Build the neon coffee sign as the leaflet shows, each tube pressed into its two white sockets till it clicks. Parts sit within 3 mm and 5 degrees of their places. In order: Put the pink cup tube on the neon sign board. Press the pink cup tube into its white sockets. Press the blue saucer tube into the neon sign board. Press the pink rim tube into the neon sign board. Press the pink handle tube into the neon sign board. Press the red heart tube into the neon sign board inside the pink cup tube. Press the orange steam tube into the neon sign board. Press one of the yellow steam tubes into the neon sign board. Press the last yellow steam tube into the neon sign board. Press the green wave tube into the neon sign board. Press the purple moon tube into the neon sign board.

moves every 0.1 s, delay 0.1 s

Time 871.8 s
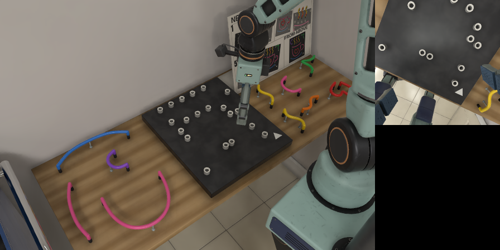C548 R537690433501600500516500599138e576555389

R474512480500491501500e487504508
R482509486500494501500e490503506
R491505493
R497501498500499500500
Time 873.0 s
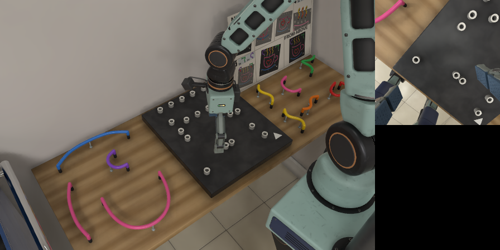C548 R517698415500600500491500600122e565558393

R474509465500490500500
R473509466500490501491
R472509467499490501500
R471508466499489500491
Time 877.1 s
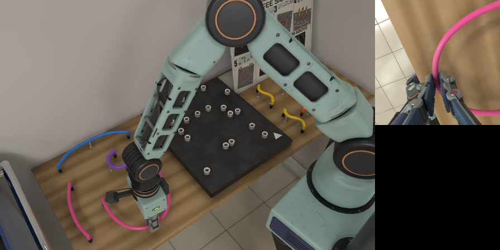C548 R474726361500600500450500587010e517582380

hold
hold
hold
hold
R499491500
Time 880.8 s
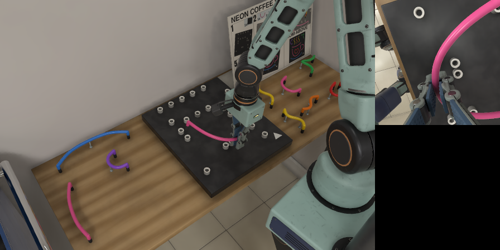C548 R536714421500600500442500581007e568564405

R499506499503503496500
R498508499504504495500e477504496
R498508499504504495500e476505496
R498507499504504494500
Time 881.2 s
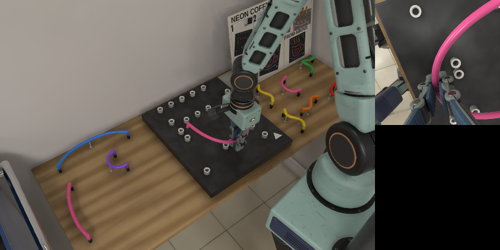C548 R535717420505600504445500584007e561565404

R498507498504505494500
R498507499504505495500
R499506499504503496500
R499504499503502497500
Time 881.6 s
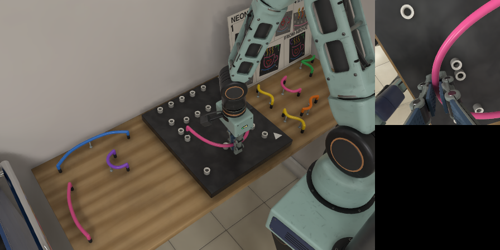C548 R535720420514599508451499587007e551567402

hold
hold
hold
R500501500500500499500
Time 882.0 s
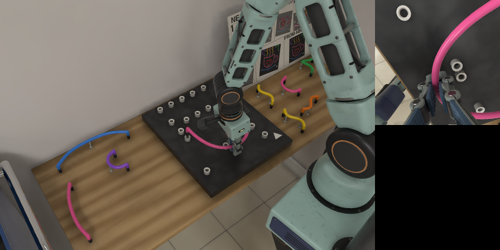C548 R534721420517598511453498588007e547568401

R500503499
R500504499500501499500
R500504500
R500504501
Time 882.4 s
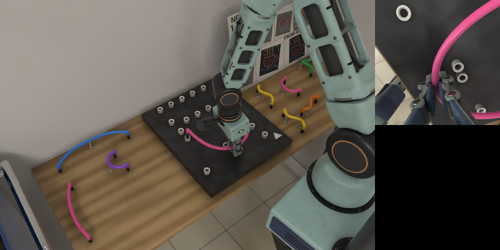C548 R534722419518598511453499589007e545569401

R500504500
R500505499
R500505499
R500504500
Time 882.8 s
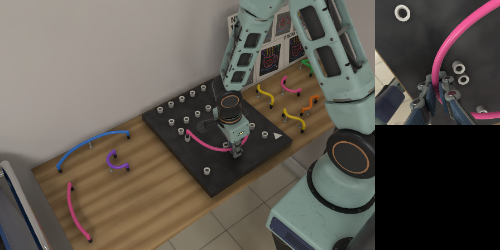C548 R534724419518598511453499589007e543571401

hold
hold
R500500500500500500514
R500500500500500500512
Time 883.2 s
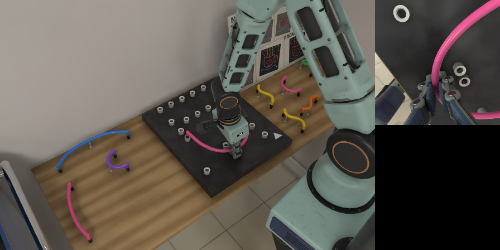C548 R534725419518598510454499589007e543571402

hold
hold
hold
hold
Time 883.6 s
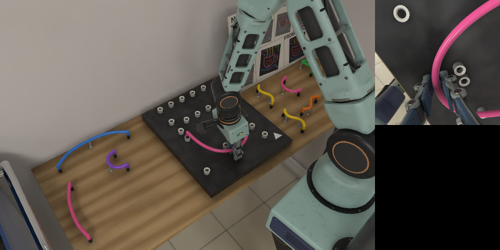C548 R534724419518598510454499589018e543571402

R500494500
R501486501
R501477501
R501473503500499500495
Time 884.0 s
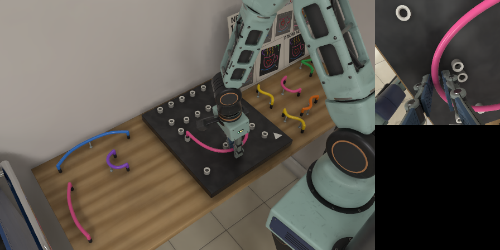C548 R535720420518598511454499589019e546569401

R501475510499498502500
R503480519497497504492
R502488526496497505500
R500493530496497505500
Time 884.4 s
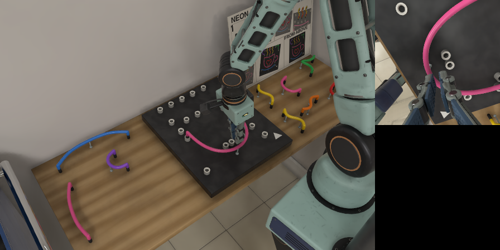C548 R535710425514599509451499587010e558563399

R499496532497496504500
R500497534497496504497
R501500534498497504500
R501502534499497503500
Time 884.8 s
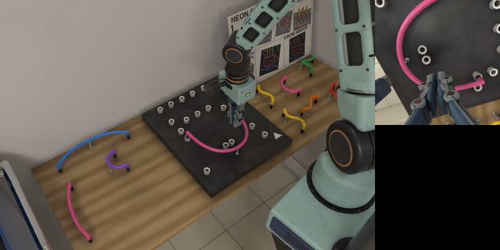C548 R535708439507600504446500584004e567564406

R501503533499497503500
R501503532499497503495
R500504532499497503500
R498505530499497502500
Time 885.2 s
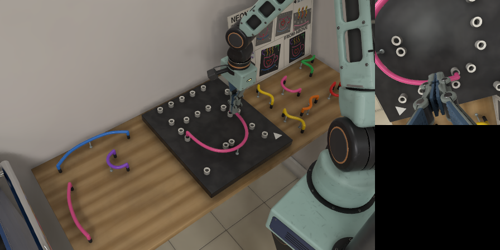C548 R536710454503600502442500582000e573570415

R499506524499498502500
R499505518
R500503509500499501500
hold
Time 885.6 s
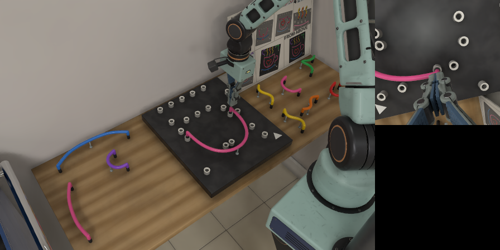C548 R535712463500600500440500580000e576576422

hold
hold
R499500499
R499502497
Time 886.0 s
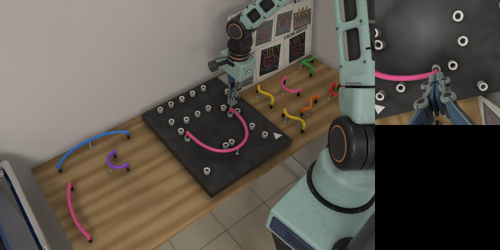C548 R535712463500600500440500580000e577576423

R500503495
R500504495
R500504497
R500504499
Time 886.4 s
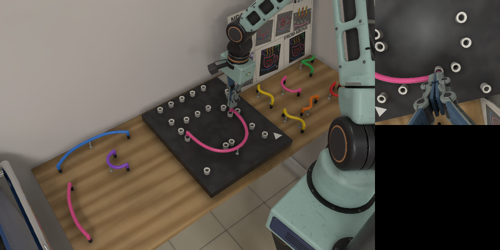C548 R535713461500600500440500580000e576576422

R500503500
R500503500
hold
R500502500
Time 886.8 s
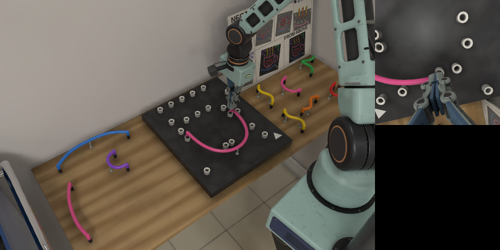C548 R535715461500600500440500580000e576576423

R500502500
R501502500
R501502500
R501503500
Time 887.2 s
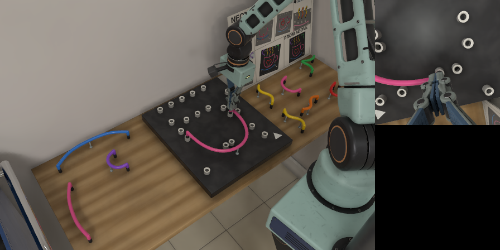C548 R535716461500600500440500580000e575577424

hold
R500503499
R500504500
R500505500
R500506500
R500507500
R499508500
hold
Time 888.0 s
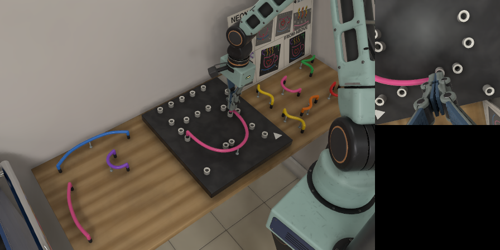C548 R535716461500600501440500580000e575577424

R500509500
hold
hold
R500503499
R500497499500501500514
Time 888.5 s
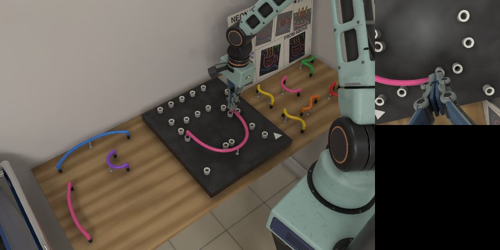C548 R535716461500600501440500580000e575577424

R501491499500505500500
R500487499500509500519
R500490498500513500500
R498495496500516500512
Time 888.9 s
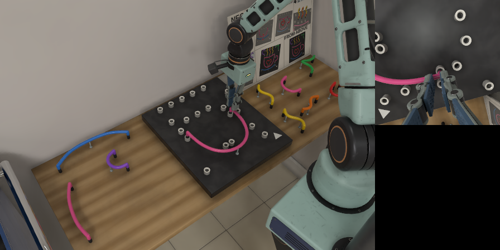C548 R535713461500600501446500584019e575575421

R497497493500517500500
R497498491499517500522
R497499490499517500500
R497499489500517500516
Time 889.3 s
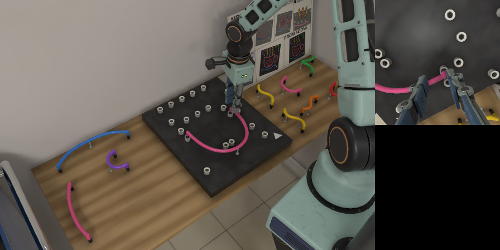C548 R534711458500600500468500595039e573572418

R497499488500517500500
R498499488500517500518
R498500489500517500500
R496500487500517500517
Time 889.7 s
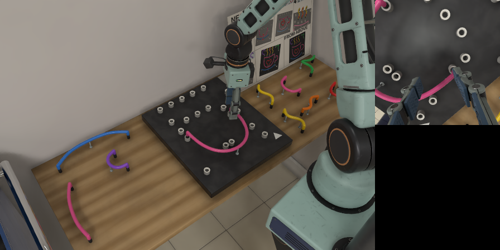C548 R533710453500600500493500600061e569570415

R496500488500517500500
R497501488500518500516
R498502489500517500500
R498502489499517500516
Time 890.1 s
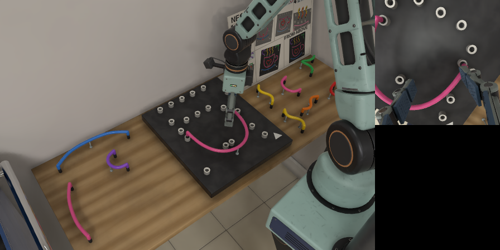C548 R532711448500600501520499598083e565568411

R498502488499517500500
R498502487500517500516
R497503486500516500500
R498503487500517500517
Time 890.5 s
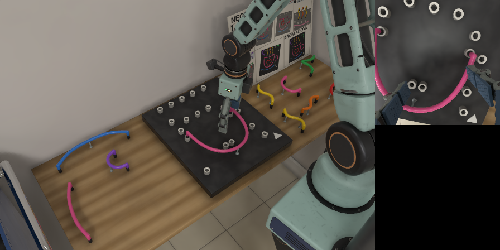C548 R531712443500600500545500590105e562567408

R498503487500517500500
R497504485500517500517
R497505484500517500500
R498505485500516500511
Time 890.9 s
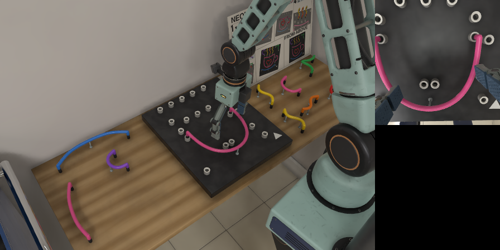C548 R530713436500600500566500575127e558566405

R499504488500513500500
R499503491500510500500
R499502495
hold
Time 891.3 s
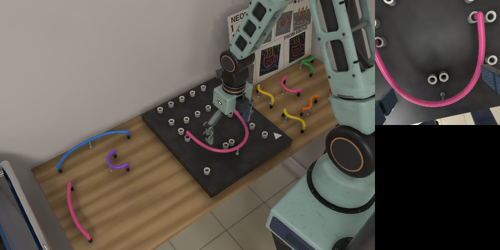C548 R529715431500600501580500560138e554566402

hold
hold
R501501500
R501504500499500500500
R501505500
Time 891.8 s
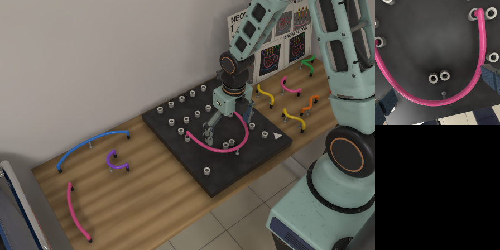C548 R529715431500600500581500559138e554566402

R500505501
R500505500
R500506500
R500507500
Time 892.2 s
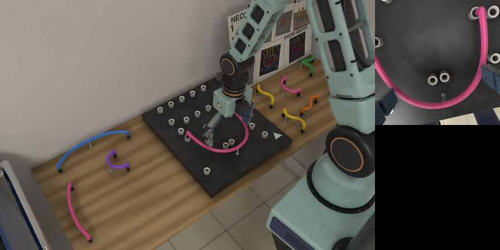C548 R530717431500600500581500559138e553567404

R500505500
R500503500
R500502500
R500502500
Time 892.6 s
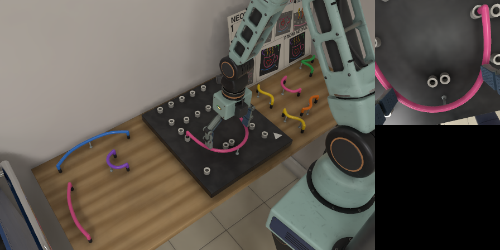C548 R530720431500600500581500559138e552569405

R500502500
R501502500
R501503500
R500503500
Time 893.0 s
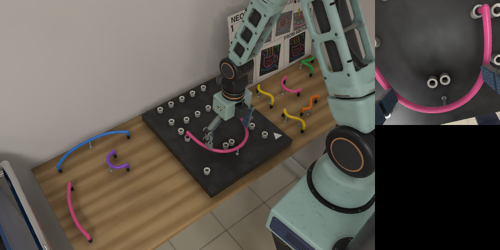C548 R530720431500600500581500559138e552569406

R500504500
R500505500
R501506500
R500507500
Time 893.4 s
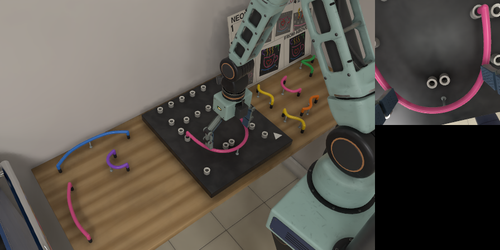C548 R530720431500600500581500559138e552569406

R500508500
R500509500
R500510500
R500511500
R500512500
R500513500
